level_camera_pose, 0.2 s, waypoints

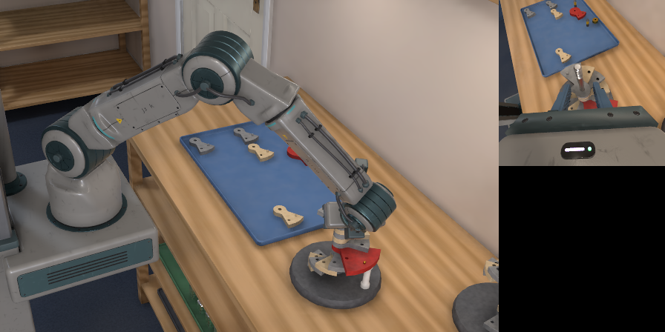R 221 865 1096, -5 71 71, 100 0 7, 42. Base. Camera 1024, 2 56 83, 100 -3 0
R555716524495571571600500507042 B500500500

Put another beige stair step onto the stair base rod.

R555715524495571571600500507042
